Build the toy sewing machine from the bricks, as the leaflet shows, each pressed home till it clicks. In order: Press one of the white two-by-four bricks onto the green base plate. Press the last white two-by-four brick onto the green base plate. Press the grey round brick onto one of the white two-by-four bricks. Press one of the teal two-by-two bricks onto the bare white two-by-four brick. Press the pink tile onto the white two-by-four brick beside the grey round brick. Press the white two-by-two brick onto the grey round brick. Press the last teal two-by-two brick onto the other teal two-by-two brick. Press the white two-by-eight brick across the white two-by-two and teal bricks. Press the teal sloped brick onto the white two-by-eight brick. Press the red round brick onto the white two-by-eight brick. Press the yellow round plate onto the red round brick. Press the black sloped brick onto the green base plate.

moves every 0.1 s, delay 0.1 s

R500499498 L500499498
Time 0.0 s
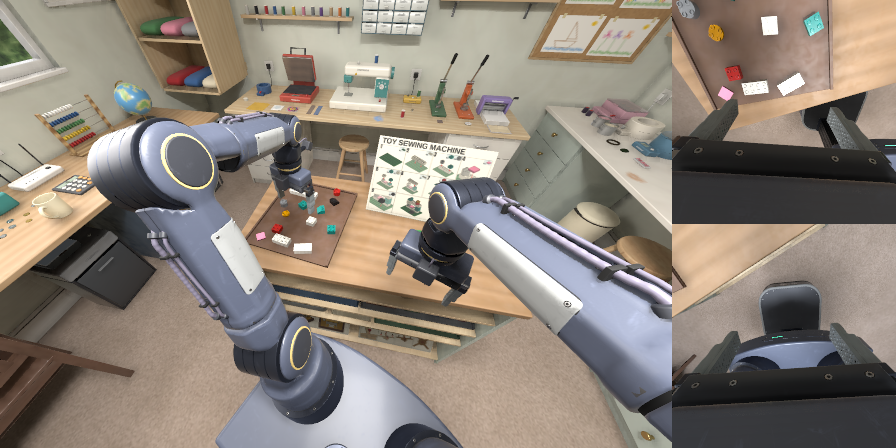C549 R538606303500600500582500443110e550527228 L466616375500600500582500443110e447533303

B500501496
B501503484
L500499499 B501506469
B502509455
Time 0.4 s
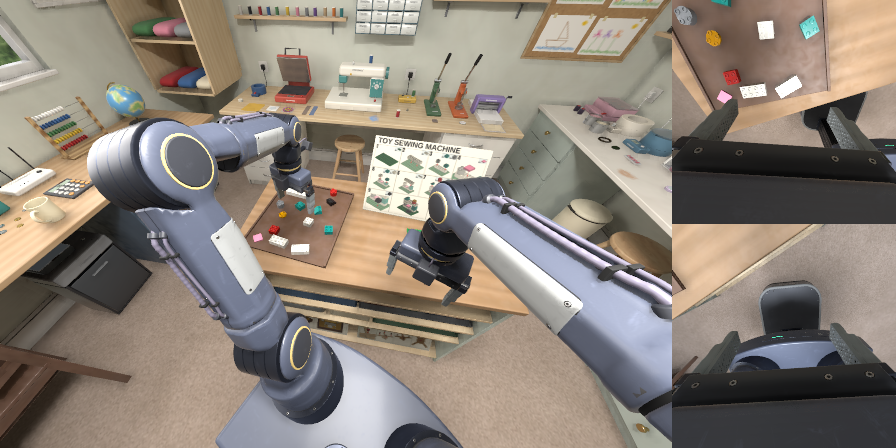C549 R538606303500600500582500443110e550527229 L466615375500600500582500443110e446533302

R500500499 B503511444
B503513435
B503514429
B504514427
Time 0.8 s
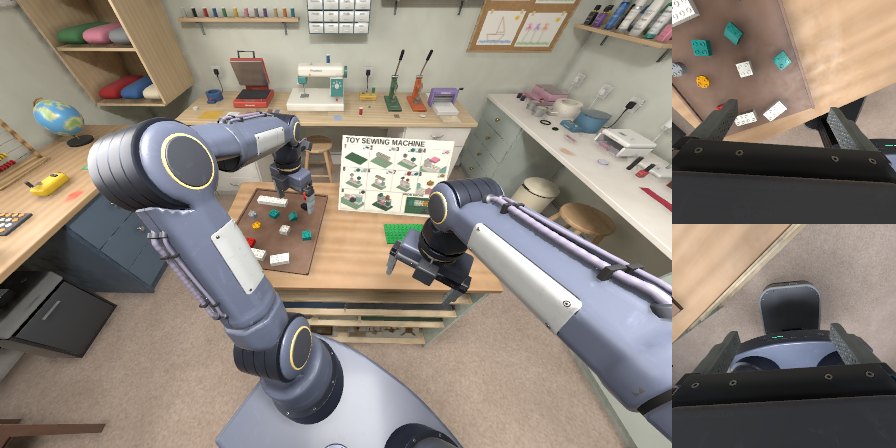C549 R538606303500600500582500443110e551527229 L466616375500600500582500443110e445533301

B504513432
B503512436
B503510447
B502508459
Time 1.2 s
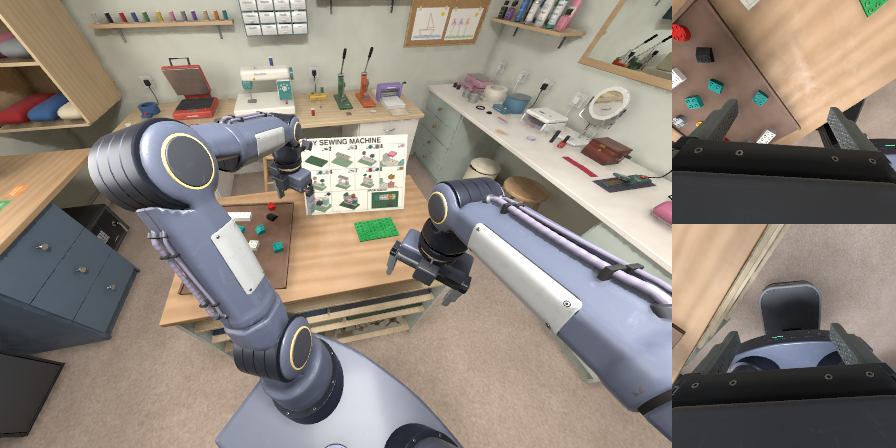C549 R538606303500600500582500443110e551527228 L466616375500600499582500443110e446533301

B501506473
hold
hold
hold
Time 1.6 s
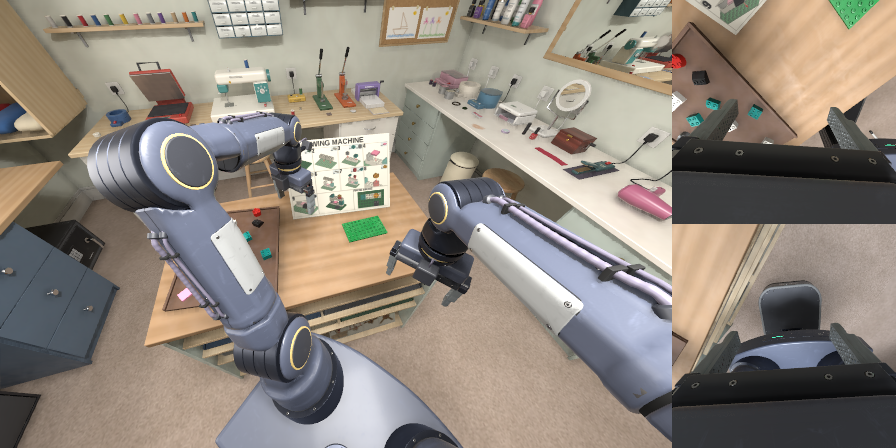C549 R538606303500600500582500443110e550527228 L466616375500600500582500443110e447533303

hold
hold
hold
hold
L495503493500501500460
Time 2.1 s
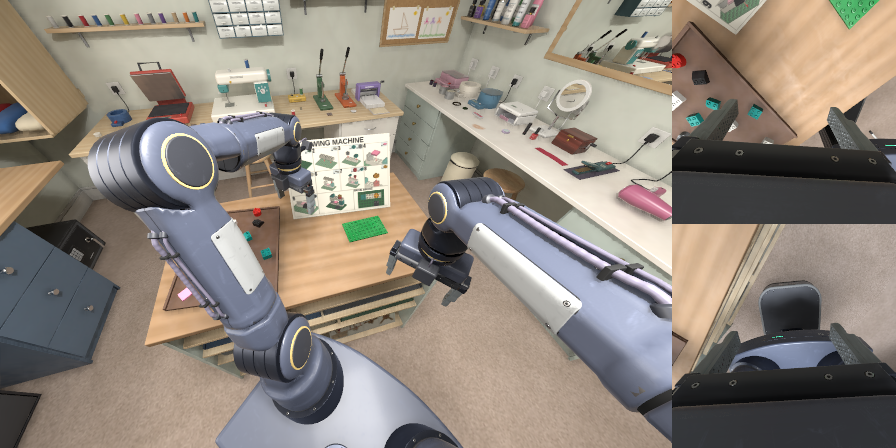C549 R538606303500600500582500443110e550527228 L466616375500600500582500443110e447533303

L488508486500503500460
L479515477500505500460
L473520470500507500500
L471524467500509500460
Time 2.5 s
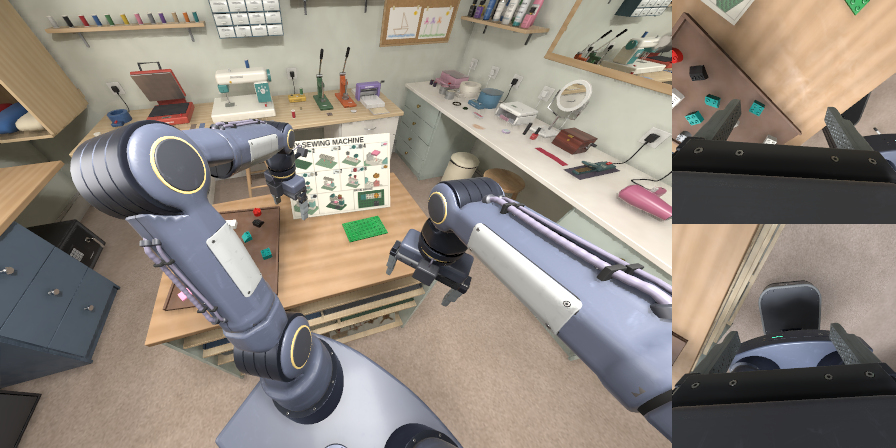C549 R538606303500600500582500443110e550527228 L460620370500600499580500440096e445532299

L470525467500510500465
L469525467500511500500
L468524467500511500500
L468524467500510500500
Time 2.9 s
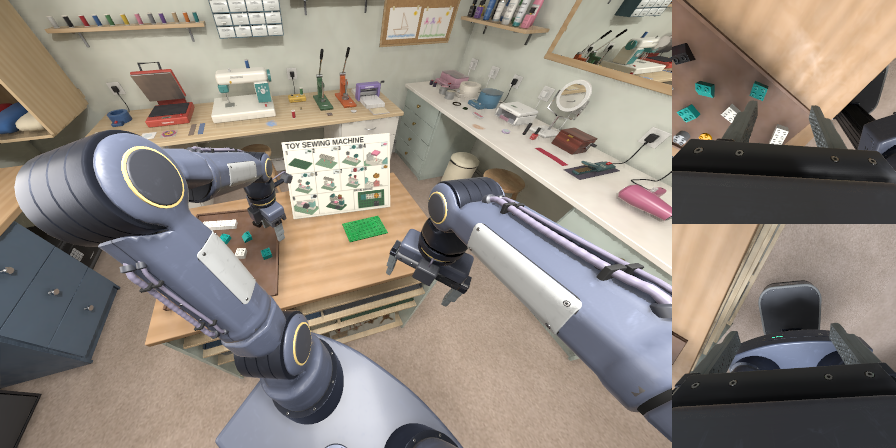C549 R538606303500600500582500443110e550527228 L447631356500600500570499429056e444531290

L470523468500510500500
L471524468500510501500
L470525468500510501500
L473524470500508500500
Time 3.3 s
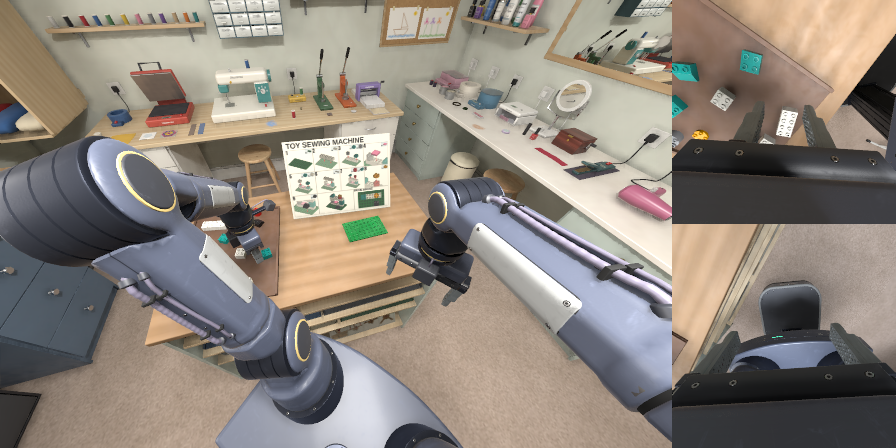C549 R538606303500600500582500443110e550527228 L434641343500600500558499419046e444530286

L478522475500507500500
L483519482500505501500
L489515489
L495510493
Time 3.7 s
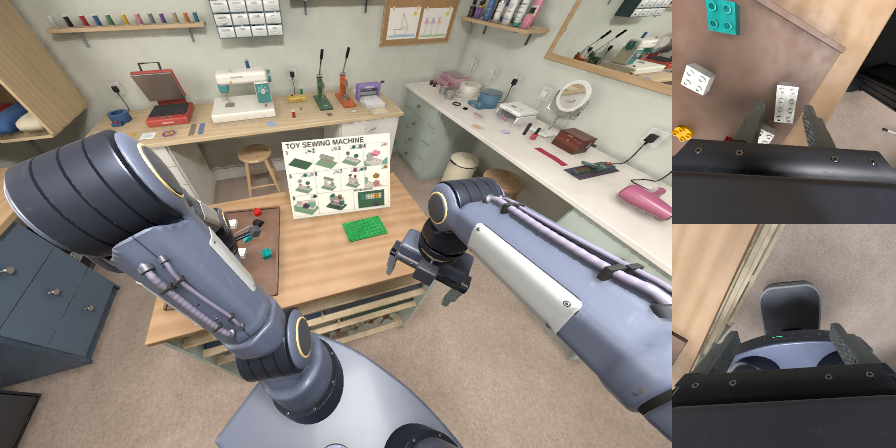C549 R538606303500600500582500443110e550527228 L424652333500600500549500413046e444531290

L498506496
L499503498
hold
hold
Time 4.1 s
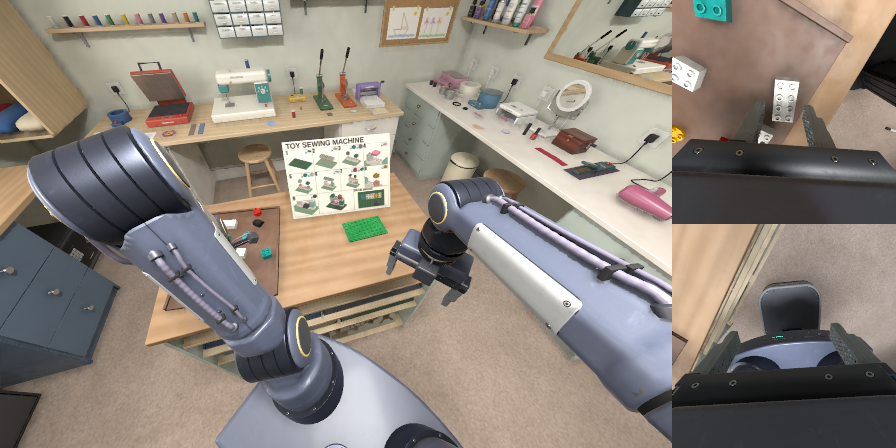C549 R538606303500600500582500443110e550527228 L422655331500600500549500413046e444531293

hold
hold
L501499499
L501498498
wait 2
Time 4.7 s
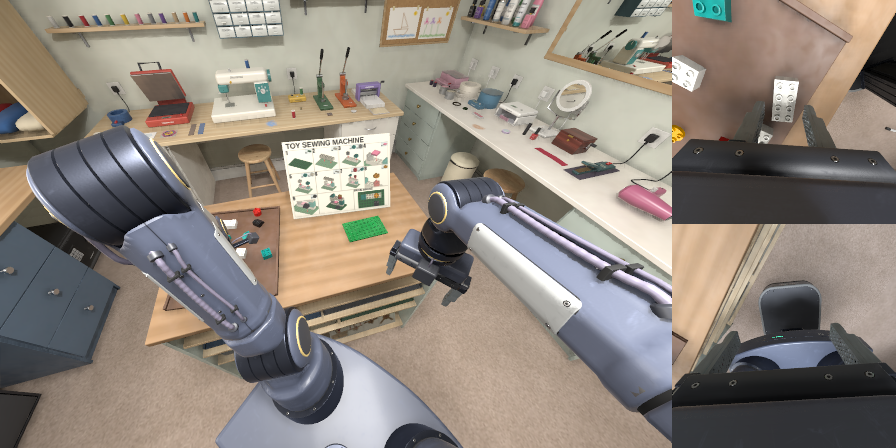C549 R538606303500600500582500443110e550527228 L422655331500600500549500413046e444531293

L501499499
hold
L501500499500501500500
L500505498500502500500
L500511498
L500515498500501500500
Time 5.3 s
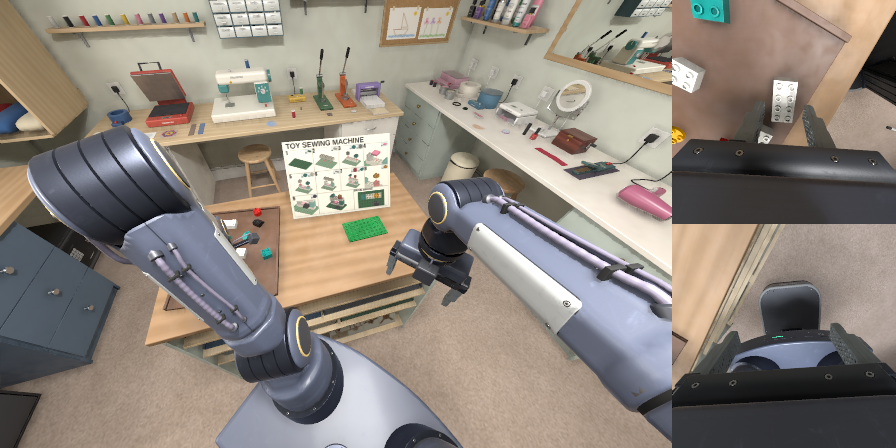C549 R538606303500600500582500443110e550527228 L422656331500600499548500412046e444531294

L500516498
L500512498
L500508498
L500503499501500500500
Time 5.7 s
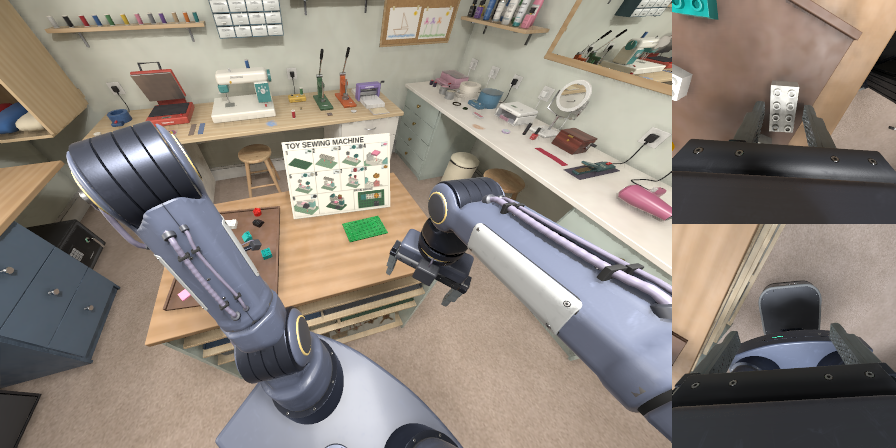C549 R538606303500600500582500443110e550527228 L422662330500600499547499412046e443534301

hold
hold
L500499499500500500460
L500499499500500500460
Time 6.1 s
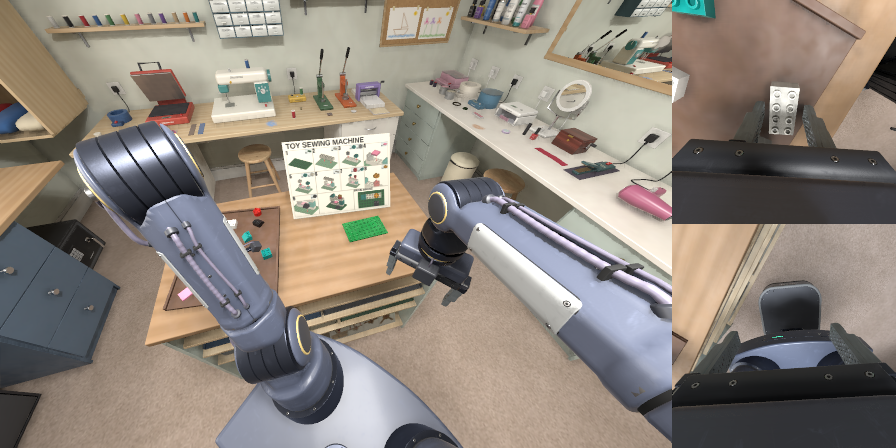C549 R538606303500600500582500443110e550527228 L422663330500600500547500412046e443534303

L500499499500500500460
L501499499500500500462
hold
hold
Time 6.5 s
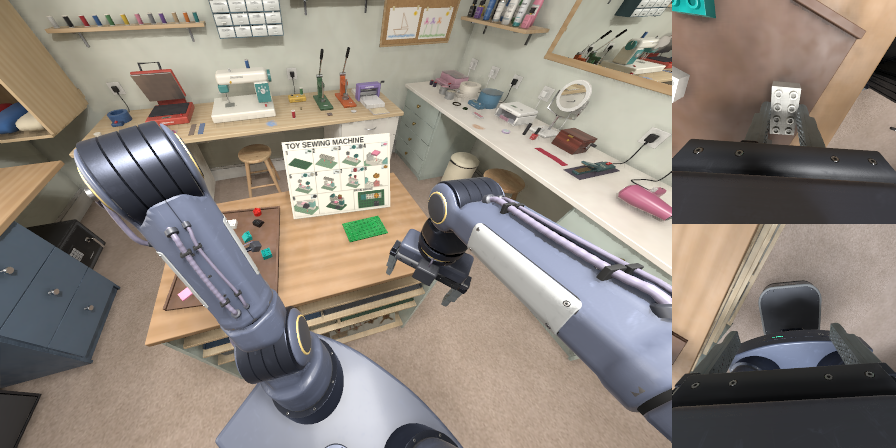C549 R538606303500600500582500443110e550527228 L422663330500600500547500412030e443534303

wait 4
L501491498
L501481498
L501472498
L501470498
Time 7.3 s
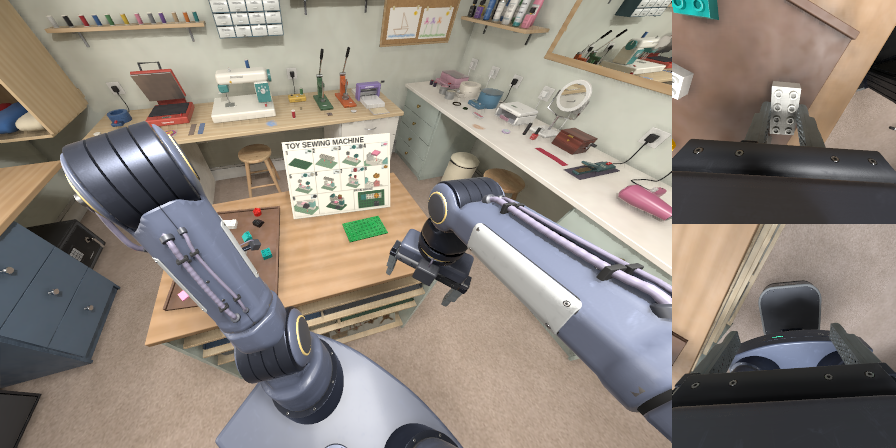C549 R539606303500600500582500443110e550527228 L422660330500600500547500412030e444533298

L501480498
hold
L500499500
hold
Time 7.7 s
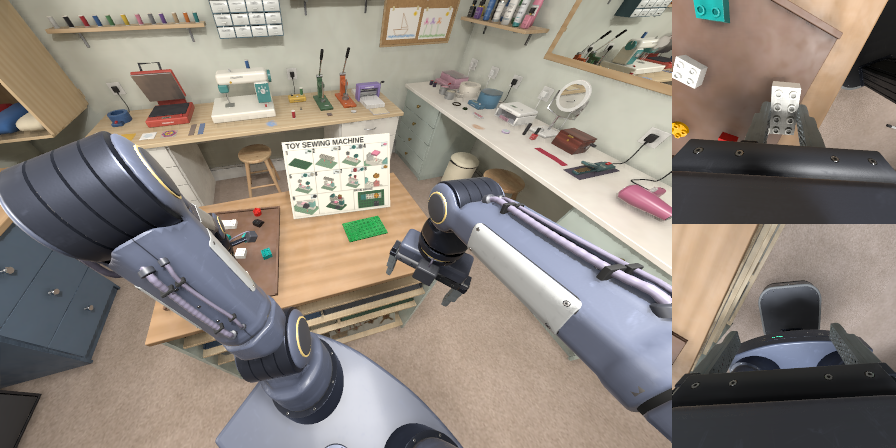C549 R538606303500600500582500443110e550527228 L422651330500600500547500412030e444530288

L502499500
L509499505
L518500512500501500500
L530501521500502500500
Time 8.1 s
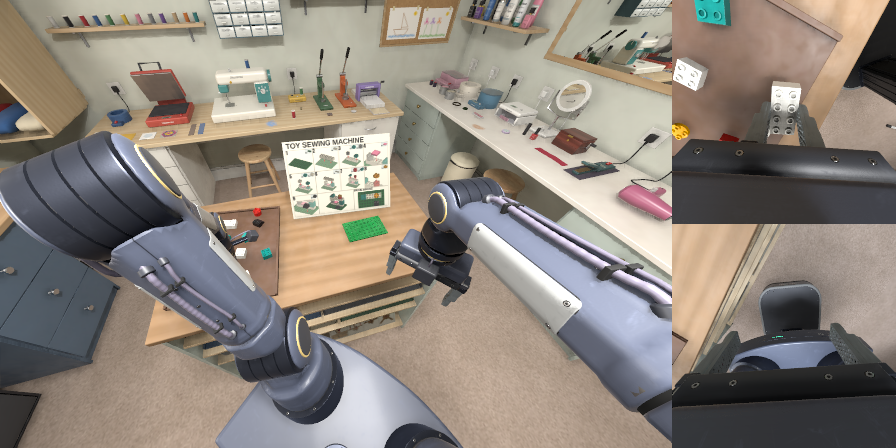C549 R538606303500600500582500443110e550527228 L424651331500600500547500412030e444530288

L539501527501502500500
L543501530501502500500
L545501531500502500500
L545501531500503499500
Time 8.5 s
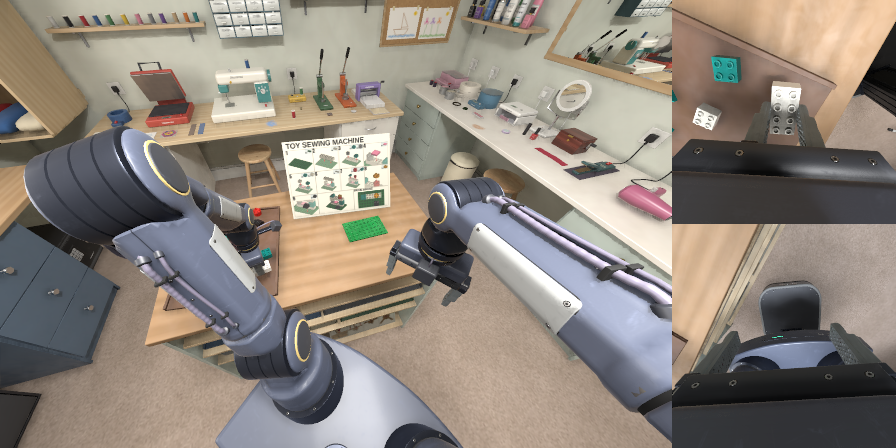C549 R538606303500600500582500443110e550527228 L439652342499600500544500410030e444531294

L546502531501503499500
L545501530501503500500
L544500529500503500500
L544500528500503499500
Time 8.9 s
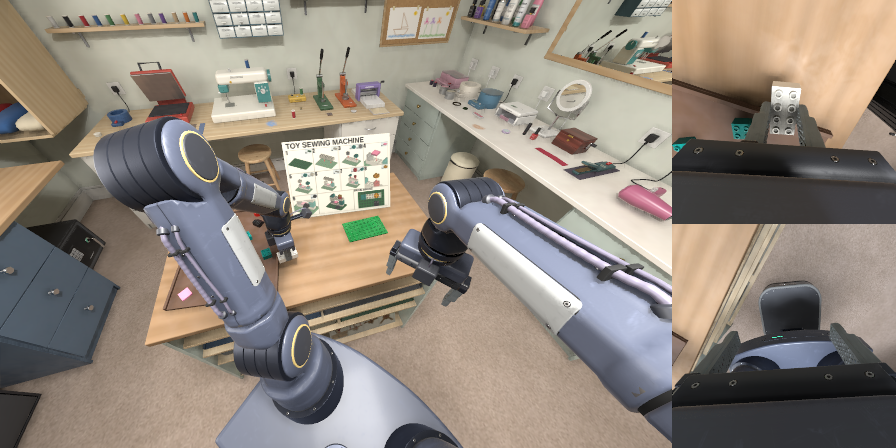C549 R538606303500600500582500443110e550527228 L458653356499600500541500409030e447534306

L546500529500503499500
L546500530501503500500
L546500530501503500500
L544501530501503500500
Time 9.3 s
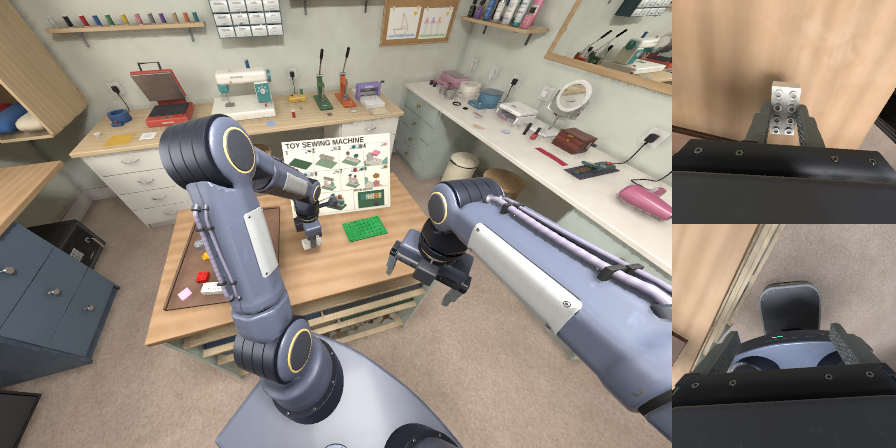C549 R538606303500600500582500443110e550527228 L478653369500600499537500407030e455539319

L543502530500503499500
L543502530500503499500
L543502529501503500500
L541502527501503500500
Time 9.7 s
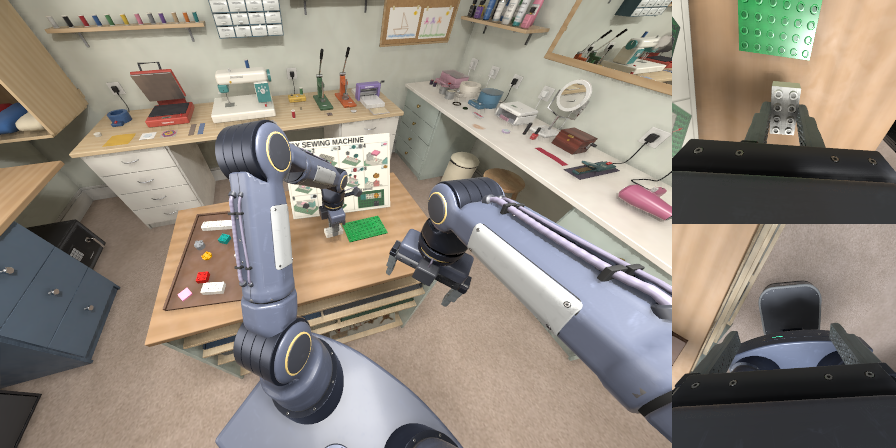C549 R538606303500600500582500443110e550527228 L497654382500600499532499405030e466546330

L536503524
L526504518
L519504512501501500500
L512504507
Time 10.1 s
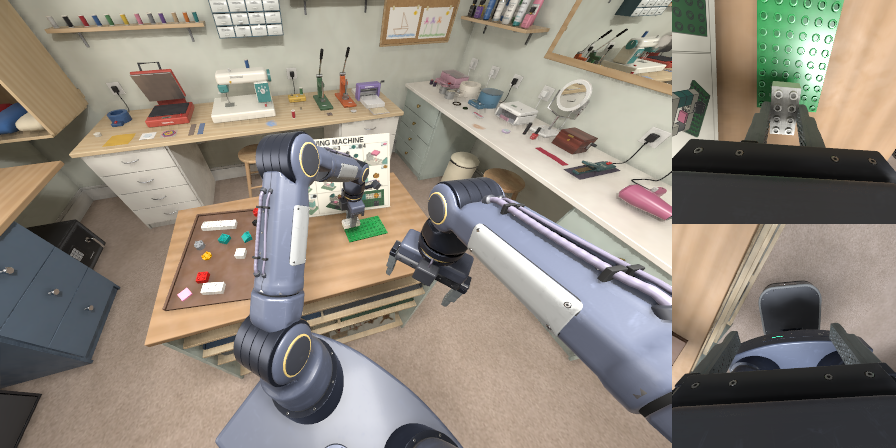C549 R538606303500600500582500443110e550527228 L512656393500600499530499405030e476554338

L509505504
L505505502
L503504500
L501502500
